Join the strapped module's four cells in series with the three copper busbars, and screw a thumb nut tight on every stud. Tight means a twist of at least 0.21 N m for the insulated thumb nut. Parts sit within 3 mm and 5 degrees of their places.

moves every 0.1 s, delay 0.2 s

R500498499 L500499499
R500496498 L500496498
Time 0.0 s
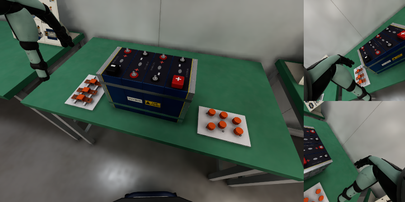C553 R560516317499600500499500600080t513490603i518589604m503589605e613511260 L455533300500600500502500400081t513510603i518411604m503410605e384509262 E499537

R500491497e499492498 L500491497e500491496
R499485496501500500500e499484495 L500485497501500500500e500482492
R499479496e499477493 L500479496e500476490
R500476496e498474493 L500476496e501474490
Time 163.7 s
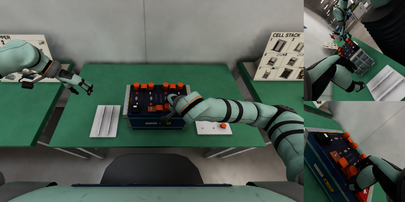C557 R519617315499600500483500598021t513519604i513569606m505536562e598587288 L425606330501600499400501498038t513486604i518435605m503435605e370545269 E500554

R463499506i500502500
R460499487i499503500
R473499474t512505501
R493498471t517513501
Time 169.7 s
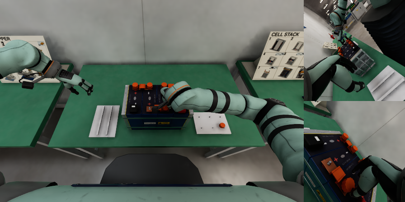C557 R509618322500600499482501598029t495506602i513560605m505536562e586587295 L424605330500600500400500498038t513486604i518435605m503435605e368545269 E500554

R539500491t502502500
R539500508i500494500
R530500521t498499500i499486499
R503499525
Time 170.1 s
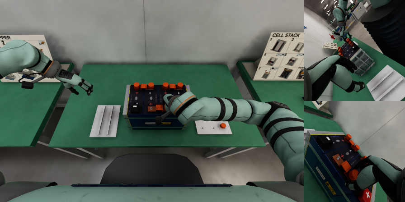C557 R516617315499600500483500598022t515519604i514572606m505536562e596587291 L425606330501600500400501498038t513486604i518435605m503435605e370545269 E500554

R476497521i500499500
R461497504
R460497486
R475497472
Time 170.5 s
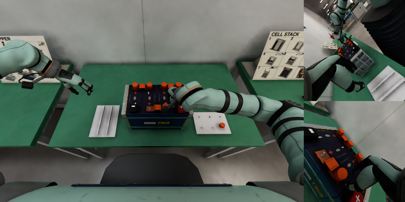C557 R516617325499600499483501599017t513518604i513560605m505536562e594584293 L424605330500600500400500498038t513486604i518435605m503435605e368545270 E500554

R494496469t519510502
R519498478
R538499492t502501500
R539499511t499500500
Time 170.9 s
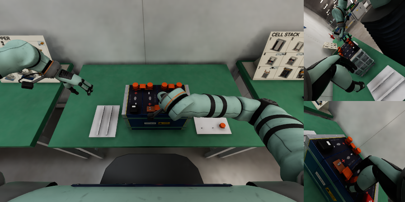C557 R508617316499600500483500598019t512517604i513561605m505536562e586588295 L424606330500600500400500498038t513486604i518435605m503435605e369545269 E500554

R536500527i493493499
R516501529i492487498
R486500523i498495499e475499520
R463498505i500499500e461505523
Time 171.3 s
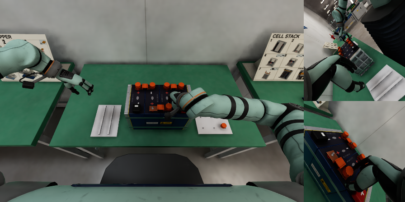C557 R521616317500600500481500598021t513518604i516568606m505536562e604584289 L426606330501600500400501498038t513486604i518435605m503435605e372545271 E500554

R456498487i500501500
R471498473
R490497465t520501504
R514499475t522505503
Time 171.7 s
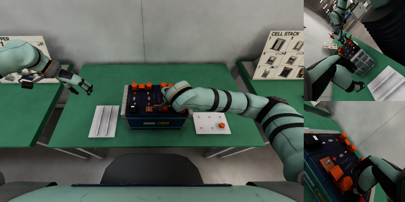C557 R510617323500600499483501598017t491518600i513560605m505536562e587585295 L424605330500600499400500498038t513486604i518435605m503435605e367545269 E500554

R534500493500500500500t508502500i500498500
R535502515499493499500t503500500
R531503531500487499500t500499500i495491499
R507499526500483501500i497488499
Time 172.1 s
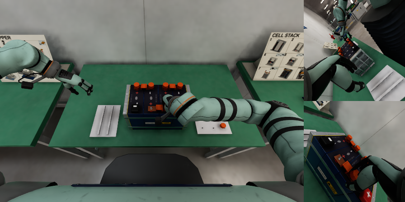C557 R515616314499600500481500598020t513519604i518568606m505536562e595586292 L425606330501600500400501498038t513486604i518435605m503435605e371545270 E500554

R480496513501482501500i499497500
R472496495501482500500i499500500
R478498482500482500500
R492498483500482500500i500501500
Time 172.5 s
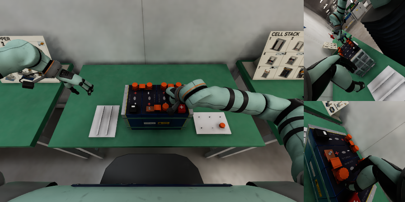C557 R515617324499600499459500591016t513518604i513559605m505536562e597581291 L424605330500600500400500498038t513486604i518435605m503435605e367545269 E500554

R505498491500483501500t513503501
R508498497500490501500t511505501
Rt506504500
Rt501501500
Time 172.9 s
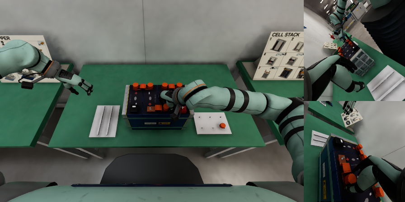C557 R513617319500600500436500576020t511516604i513560605m505536562e602579290 L424606330500600500400500498038t513486604i518435605m503435605e369545269 E500554

R501499501500500500500t498499500
Rt497499500
hold
R501499498t498500500i500498500
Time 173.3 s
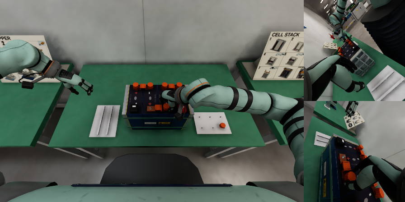C557 R514617319500600499433500575017t515518604i513560605m505536562e602579290 L424606330500600500400500498038t513486604i518435605m503435605e369545270 E500554

Ri500495500
hold
R501500499i500495500
R501500498500501500500t500504499i500496499
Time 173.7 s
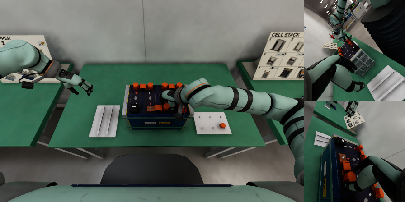C557 R514617319500600500433500575017t513518605i513559605m505536562e603579290 L424605330500600500400500498038t513486604i518435605m503435605e369545270 E500554

R501500498500502500500t501515497i502487496m500500498
R501500498500503500500t502523493i503479492m500500497
R501499499500504500500t503526491i504475489
R501499499500505500500i504475489m500500497
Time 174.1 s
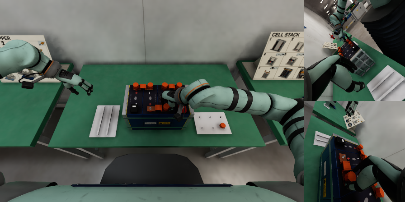C557 R514617319500600500435500576014t513520604i513556605m505536562e603579289 L424606330500600500400500498038t513486604i518435605m503435605e369545269 E500554

R501499499500510500500t503529489i505472487
R501499499500514500500t504531487i506470485m500500497
R501499499500518500500
R502499499500520500500m500500497
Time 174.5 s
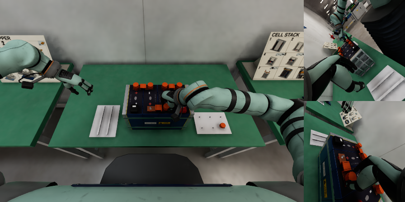C557 R514617319500600499442500582012t511521604i513555605m505536558e601581290 L424606330500600500400500498038t513486604i518435605m503435605e369545270 E500554

R502499499501519500500
R501500498501518500500
R501500498500516500500t511531487i505471486m500501498
R501500499500514500500
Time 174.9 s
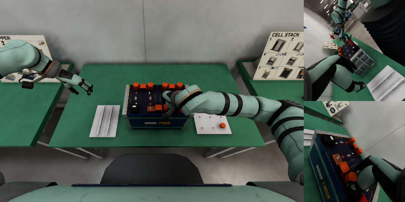C557 R513617319499600500466500594011t507522604i513555605m505536555e596584292 L424606330500600500400500498038t513486604i518435605m503435605e369545269 E500554

R502500499500511499500t515530487e490502505
R502499499500507499500
R502499499500505500500
R502500499500505500500t517530487
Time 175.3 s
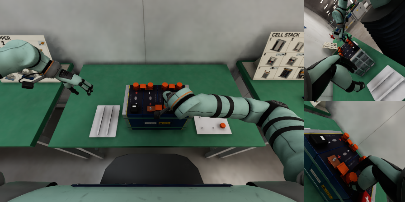C557 R513618319499600500487500599010t504523603i515554605m505537553e591587293 L424606330500600500400500498038t513486604i518435605m503435605e369545269 E500554

R502499499500505500500
R501498499500499500500t519531487
hold
R502499499500499500500
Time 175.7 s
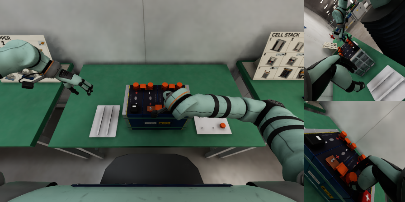C557 R513618319499600500493500600010t504523603i515554605m505537553e589587294 L424606330500600500400500498038t513486604i518435605m503435605e369545269 E500554

Rt519532486
hold
Rt512520494i501482493
Rt502504499i500497499
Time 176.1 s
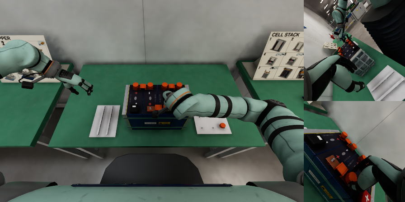C557 R513618319499600500490500599010t505522603i515554605m505537553e590587294 L424606330500600500400500498038t513486604i518435605m503435605e369545269 E500554

R501498499t500499500i500501500
Rt501499500i500501500
R503493499500500500500t502498500i500502500
R506483498500499500500t501498500i500502500
R514477498500496500500t503492500i499508500m500499503
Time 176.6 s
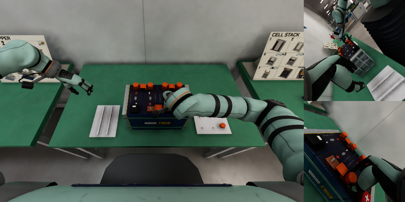C557 R513617319500600500490500600014t504520603i516556605m505537553e590587294 L424606330500600500400500498038t513486604i518435605m503435605e369545269 E500554

R530480498500492500500t505492501i498510500m500500505
R543486498500489500500t506494501i498507500m500499506
R551493497500488500500m500500505
R553498497500488500500t503500500i499500500m500500504
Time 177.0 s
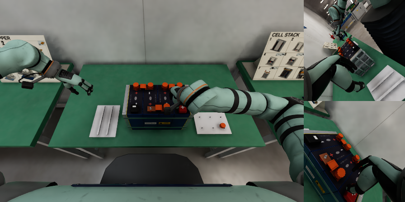C557 R523609318499600500481500598025t508513604i514565605m505537557e598581292 L424606330500600500400500498038t513486604i518435605m503435605e369545269 E500554

R552500497500488500500
R550500497499488500500m500500502
R549499498499488500500
R549499498500487500500
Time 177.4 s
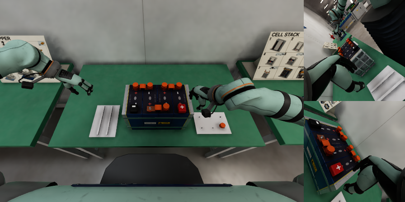C557 R545609318499600500464500593026t512512604i513566605m505537562e620570272 L424605330500600500400500498038t513486604i518435605m503435605e368545270 E500554

R548500497500487500500
R548503497500488500500
R548508498500488500500
R548514499500489500500
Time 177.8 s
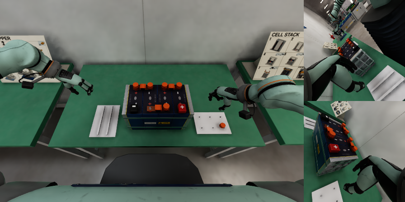C557 R567609317500600499446501584026t512512604i513566605m505536562e631549252 L424605330500600500400500498038t513486604i518435605m503435605e369545270 E500554

R544521499501494500500
R538528499501497500500
R532534501
R526539500
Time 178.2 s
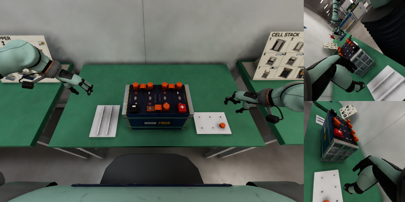C557 R587617316499600500437500577026t512512604i513566605m505536562e631537244 L424606330500600500400500498038t513486604i518435605m503435605e369545270 E500554

R521543497500500499500
R516545494
R510547495
R505545497
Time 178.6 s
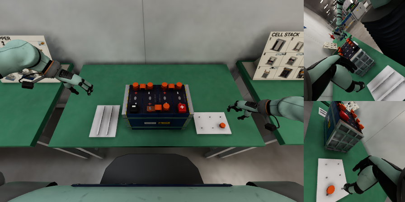C557 R597636316499600499436500577026t512512604i513566605m505536562e632549243 L424605330500600500400500498038t513486604i518435605m503435605e368545270 E500554

R502538499
R500526500
R499512500
R499502499
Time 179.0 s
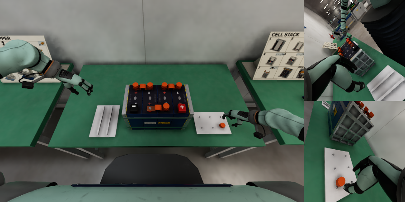C557 R600654316499600499436500577026t512512604i513566605m505536562e630566243 L424605330500600500400500498038t513486604i518435605m503435605e368545270 E500554

hold
hold
hold
hold
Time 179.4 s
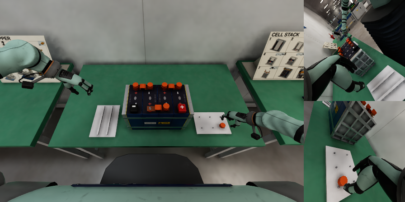C557 R600656316500600500436500577026t512512604i513566605m505536562e630569243 L424605330500600500400500498038t513486604i518435605m503435605e369545270 E500554

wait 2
R499512501
R498525503
R499526502
R501520500
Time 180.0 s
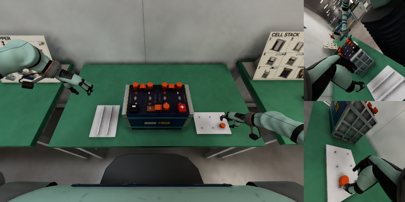C557 R600659316500600499436500577026t512512604i513566605m505536562e629571243 L424605330500600500400500498038t513486604i518435605m503435605e369545270 E500554

R500511499
hold
hold
hold
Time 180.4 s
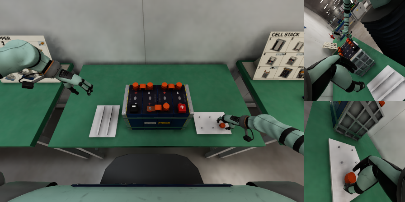C557 R599668317500600499436500577026t512512604i513566605m505536562e625580244 L424605330500600500400500498038t513486604i518435605m503435605e368545270 E500554

R501499500t501505500i500495500
hold
hold
R500500499t500504500i500496500
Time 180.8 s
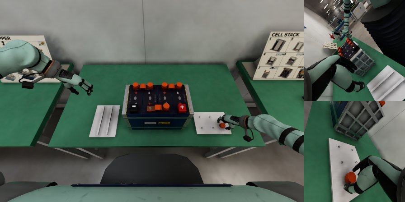C557 R600668317500600499436500577023t513515604i513564605m505536562e625580244 L424605330500600500400500498038t513486604i518435605m503435605e369545270 E500554

Ri500496500
Rt500503500i500496500
R500499499t500503500i500496500
Rt500503500i500496500
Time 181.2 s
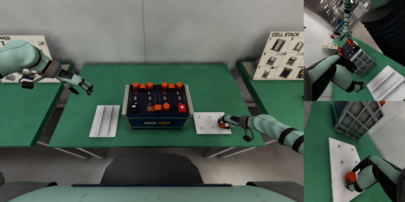C557 R600668317500600500436500577016t513519604i513559605m505536562e625580244 L424605330500600500400500498038t513486604i518435605m503435605e369545270 E500554

Rt500499500i500499500
Rt500505499i500494498m500500499
R500497499t501512497i502488496m500500497
R501484499t501516496i502486496
R502469500m500500497
R501456501i501486496m500500497
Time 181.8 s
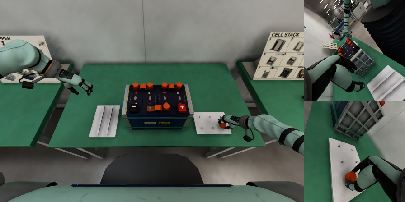C557 R600667317500600499436500577013t513520604i514556605m505536561e625580244 L424605330500600500400500498038t513486604i518435605m503435605e369545270 E500554

R498447501
R496444501m500500497
R494445500
R490447499
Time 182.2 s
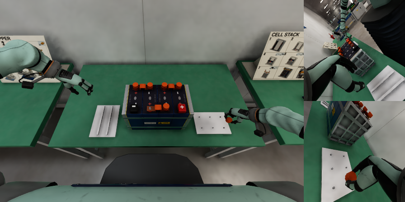C557 R600648317500600500436500577012t513521604i513556605m505536557e630566243 L424605330500600500400500498038t513486604i518435605m503435605e368545270 E500554

R486449499500499501500m500500498
R479453499
R472457499499498501500
R464463500m500501498
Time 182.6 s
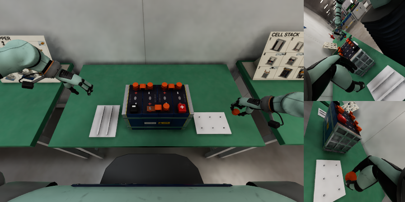C557 R595626317500600500436500577012t513521604i513556605m505536555e632546243 L424605330500600500400500498038t513486604i518435605m503435605e369545270 E500554

R457469500500499500500
R453476499500499500500
R450482498500498501500
R448488499
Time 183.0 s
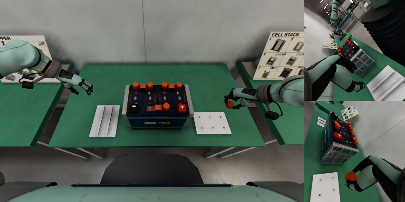C557 R579611318501600499434501575013t513521604i512556605m505537553e631538245 L424605330500600500400500498038t513486604i518435605m503435605e369545270 E500554

R447492500500499501500
R446494500
R447496500500499500500
R448497499
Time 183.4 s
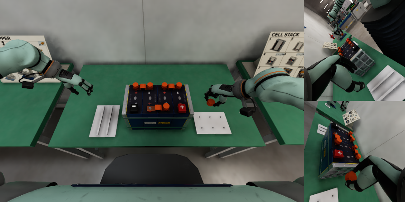C557 R556607318500600499433501574013t513521604i513556605m505537553e630551256 L424605330500600500400500498038t513486604i518435605m503435605e369545270 E500554

R449499499500498501500
R449500500
R448500501
R447499501501499500500
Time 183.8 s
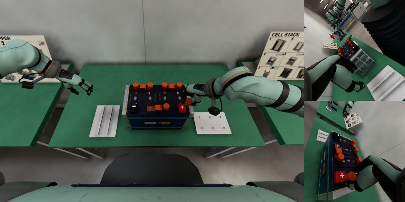C557 R533606318500600499431501572013t513521604i513556605m505537553e620567275 L424606330500600500400500498038t513486604i518435605m503435605e369545270 E500554

R447500500501498500500
R448501499
R452504499
R465511499
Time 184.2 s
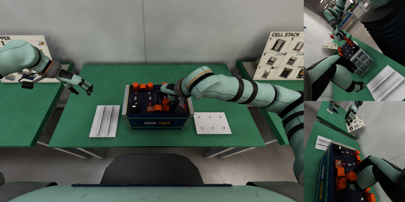C557 R509607319501600499430501571013t513521604i513556605m505537553e601575293 L424606330500600500400500498038t513486604i518435605m503435605e369545269 E500554

R480517498
R493513498
R500504499
hold
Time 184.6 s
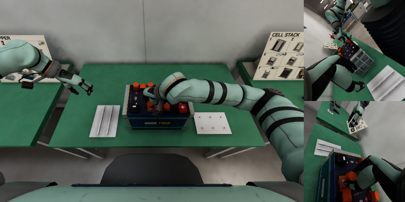C557 R496613319501600500430501571013t513521604i512556605m505537553e586580300 L424606330500600500400500498038t513486604i518435605m503435605e369545269 E500554

hold
hold
hold
hold
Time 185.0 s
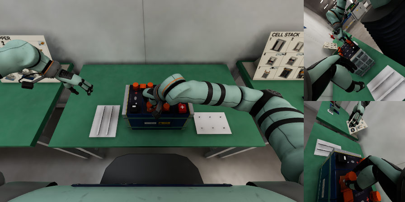C557 R495613319500600500430500571013t513521604i512556605m505537553e585582299 L424605330500600500400500498038t513486604i518435605m503435605e369545269 E500554

R502499499
hold
hold
hold
R502501496
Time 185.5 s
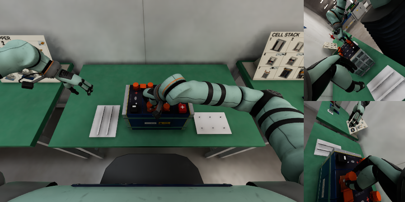C557 R496613319500600500430500571013t513521604i512556605m505537553e585582299 L424606330500600500400500498038t513486604i518435605m503435605e369545269 E500554

R503503495
R502503498
R500503502
R500503502
